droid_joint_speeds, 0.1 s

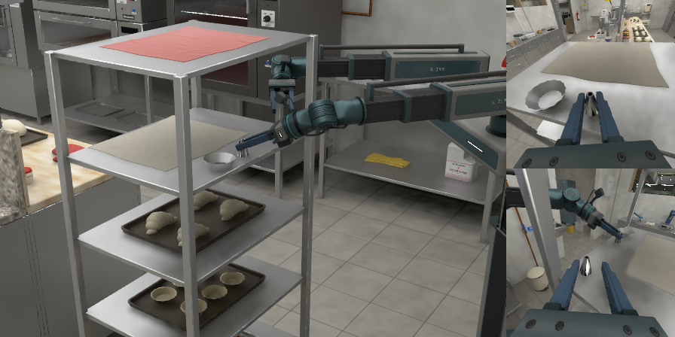R joints 9 96 96 72 -89 90, 676 -43 1375, 17 94 -31, 98 -18 0, 41. L joints 8 96 96 50 -42 122, 830 161 1346, 81 -40 -43, -44 -90 0, 21. Torso joints 959. Camera 1069 1814 1954, -15 -91 -38, -99 16 -1

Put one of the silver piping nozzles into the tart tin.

[-0.07, 0.018, 0.018, -0.03, -0.15, 0.00, 0.49, 0.08, 0.005, 0.005, 0.58, 0.11, -0.47, 0.87, 0.000]
